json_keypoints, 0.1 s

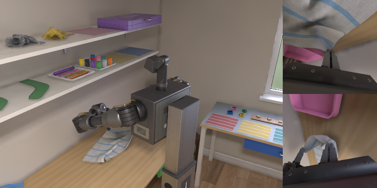R 438 -202 132, 43 32 -85, -68 -50 -53, 2. L 585 -31 128, 41 -41 -82, 71 70 0, 3. Base. Camera -797 1137 1152, 61 -69 -38, -75 -67 2
{"right": {"points": [386.9, -240.5, 233.1, 445.6, -196.8, 137.4, 430.5, -207.9, 125.6]}, "left": {"points": [536.2, 17.4, 226.7, 593.3, -23.2, 128.5, 576.8, -39.6, 128.4]}, "base": [0.0, 0.0, 0.000]}

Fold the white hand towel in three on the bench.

{"right": {"points": [387.0, -240.5, 233.1, 445.0, -197.3, 136.8, 431.0, -207.6, 126.0]}, "left": {"points": [535.9, 17.6, 226.4, 592.5, -23.4, 128.2, 577.3, -38.6, 128.1]}, "base": [-1.7, 0.0, 0.002]}
